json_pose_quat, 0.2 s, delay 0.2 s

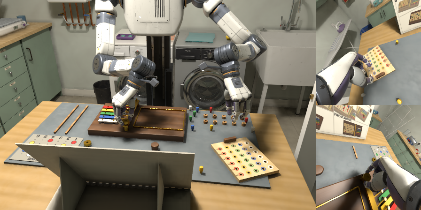R 545 -60 934, 0 0 -100, 67 -74 -1, 12, tips 10 28 124, 19 65 126, 7 44 71, -10 41 64, -21 41 57. L 561 342 988, -1 0 -100, -91 -41 1, 12, tips 11 -26 124, 21 -72 125, 6 -34 78, -12 -67 121, -18 -33 68. Base. Camera 1418 181 1490, -87 -11 -48, -12 99 -2
{"right": {"position": [0.545, -0.060, 0.934], "rotation": [0.003, -0.933, -0.359, 0.001], "gripper": 0.012, "thumb": [0.010, 0.028, 0.124], "index": [0.019, 0.065, 0.126], "middle": [0.007, 0.044, 0.071], "ring": [-0.010, 0.041, 0.064], "little": [-0.021, 0.041, 0.057]}, "left": {"position": [0.561, 0.342, 0.988], "rotation": [0.002, 0.839, -0.544, -0.002], "gripper": 0.012, "thumb": [0.011, -0.026, 0.124], "index": [0.021, -0.072, 0.125], "middle": [0.006, -0.034, 0.078], "ring": [-0.012, -0.067, 0.121], "little": [-0.018, -0.033, 0.068]}, "base": [0.000, 0.000, 0.000]}

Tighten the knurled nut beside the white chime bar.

{"right": {"position": [0.545, -0.059, 0.934], "gripper": 0.018, "thumb": [0.015, 0.022, 0.124], "index": [0.014, 0.070, 0.125]}, "left": {"position": [0.561, 0.341, 0.988], "ring": [-0.012, -0.066, 0.121]}}
